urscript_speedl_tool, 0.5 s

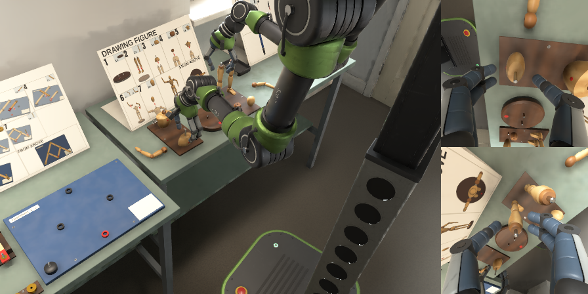R 53 844 1299, 0 100 0, 100 0 -3, 42, tips 0 -30 145, 12 29 147, -12 29 147. L -60 930 1022, 1 100 0, -69 1 73, 58, tips 0 38 145, 12 -37 147, -12 -37 147. Base. Camera 990, 4 70 72, 100 -6 0

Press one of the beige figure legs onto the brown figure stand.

speedl(in_tool([0.000, 0.001, 0.005, 0.00, 0.00, 0.00]), a=5) # right
rq_move(205) # right
set_thumb([0.000, 0.013, 0.000]) # right
set_index([0.000, -0.013, 0.000]) # right
set_middle([0.000, -0.013, 0.000]) # right
speedl(in_tool([0.000, 0.000, 0.000, 0.00, 0.00, 0.00]), a=5) # left
rq_move(136) # left
set_thumb([0.000, 0.000, 0.000]) # left
set_index([0.000, 0.000, 0.000]) # left
set_middle([0.000, 0.000, 0.000]) # left
set_base([0.000, 0.000, 0.000])
